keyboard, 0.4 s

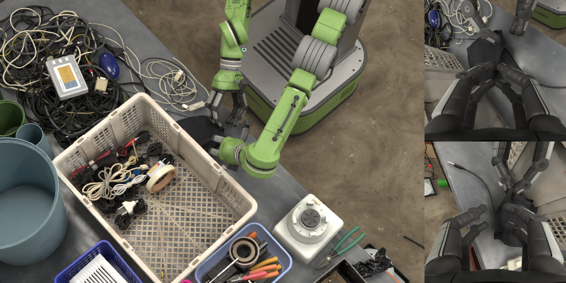R 56 1756 850, -8 62 -78, -87 -42 -24, 27, tips 18 -22 146, 18 22 147, -18 22 146, -18 -22 147. L 37 1741 764, -40 78 48, 86 50 -8, 0, tips 18 8 148, 18 -7 148, -18 -5 149, -18 5 149. Camera 1795, 1 91 41, 100 -1 0

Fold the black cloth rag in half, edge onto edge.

R> a4 r3 s13 k11 e3 l2 z2
